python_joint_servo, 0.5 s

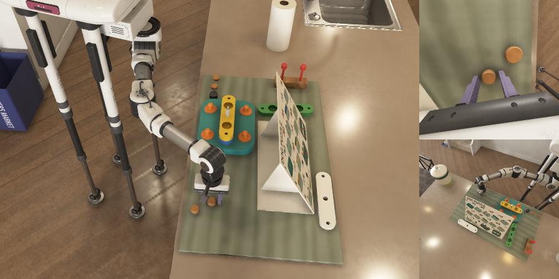R joints 72 95 -89 49 -87 93 -128, 699 -506 26, 0 0 -100, -97 -25 0, 43. Torso joints 634. Base. Camera 929 -1231 1226, -21 62 -76, 95 33 1
arm.servo_j([1.261, 1.654, -1.560, 0.848, -1.513, 1.632, -2.235])
arm.gripper.move(0.043)
torso.move(0.634)
base.move(0.000, 0.000, 0.000)

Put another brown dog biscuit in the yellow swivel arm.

arm.gripper.move(0.035)
